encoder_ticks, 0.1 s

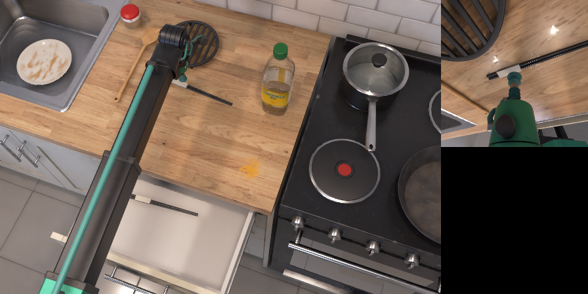R joints -48 92 273 241 0 -92 17, 715 737 36, 0 0 -100, 51 -86 0, 40. Torso joints 605. Camera 542 -86 1280, 13 41 -90, 91 -41 -6
1502,3094,273,241,2049,999,2246,40,605

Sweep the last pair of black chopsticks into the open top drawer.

1503,3079,272,240,2049,1015,2245,40,605
